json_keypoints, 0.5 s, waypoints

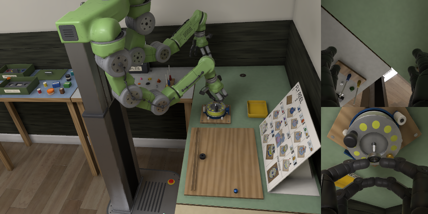R 457 185 93, 22 23 -95, -73 68 0, 14, tips 18 -15 131, 18 15 131, -18 6 130, -18 -6 130. L 333 485 179, 0 0 -100, 70 -71 0, 126, tips 18 74 147, 18 -74 147, -18 -74 147, -18 74 147. Base. Camera 538 -1178 1041, -24 78 -58, 97 21 -12
{"right": {"points": [430.6, 157.3, 207.2, 469.2, 173.1, 93.4, 444.4, 196.3, 93.3], "thumb": [17.8, -14.6, 130.7], "index": [18.4, 15.4, 131.1], "middle": [-18.4, 5.8, 130.2], "ring": [-18.4, -5.6, 130.3]}, "left": {"points": [332.6, 485.6, 299.0, 384.1, 433.3, 179.2, 281.4, 537.3, 178.8], "thumb": [18.4, 74.0, 146.6], "index": [18.4, -74.1, 146.5], "middle": [-18.4, -74.1, 146.5], "ring": [-18.4, 74.1, 146.5]}, "base": [0.0, 0.0, 0.000]}

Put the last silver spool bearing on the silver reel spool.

{"right": {"points": [430.2, 155.6, 199.3, 463.5, 176.0, 85.4, 448.9, 189.7, 85.4], "thumb": [18.8, -6.6, 126.7], "index": [18.4, 2.4, 124.1], "middle": [-18.4, -5.1, 123.8], "ring": [-18.4, 5.4, 123.9]}, "left": {"points": [332.9, 485.7, 298.9, 384.2, 433.3, 179.1, 281.5, 537.2, 178.7]}, "base": [0.2, 0.1, 0.000]}
